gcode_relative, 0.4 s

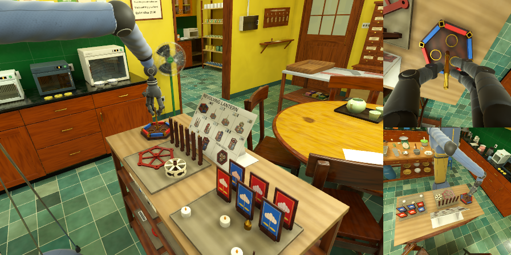R 892 91 139, 1 -1 -100, -22 98 -1, 16, tips 0 -20 177, 15 19 178, -15 18 178. Base. Camera 307 -1088 679, 52 72 -45, 80 -60 -5

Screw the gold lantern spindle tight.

G91 G1 X-2.1 Y6.4 Z0.2 A0.0 B0.6 C42.8 S15.6
